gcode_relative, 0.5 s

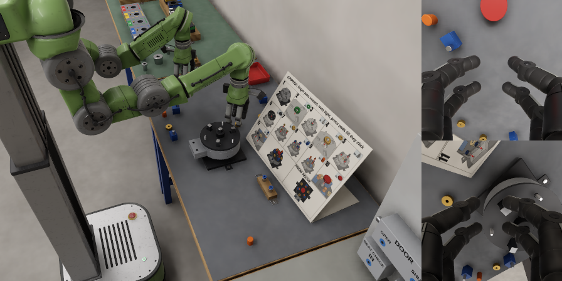R 573 -139 132, -1 -1 -100, -67 -75 1, 26, tips 18 -21 147, 18 21 147, -18 21 147, -18 -21 147. L 482 175 119, 0 -1 -100, 60 80 -1, 32, tips 19 26 147, 18 -22 146, -18 -21 147, -18 22 147. Base. Camera 135 -1057 1012, 25 67 -70, 94 -35 -1

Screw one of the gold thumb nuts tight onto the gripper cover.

T1 G91 G1 X47.0 Y79.2 Z-53.6 A0.0 B0.0 C16.0 S26.0
T2 G91 G1 X-0.9 Y17.0 Z0.3 A0.2 B-0.1 C2.4 S20.9
T2 M100 (thumb) 0.0 -9.1 -2.3
T2 M100 (index) 0.0 8.5 -2.5
T2 M100 (middle) 0.0 7.9 -2.5
T2 M100 (ring) 0.0 -8.2 -2.5
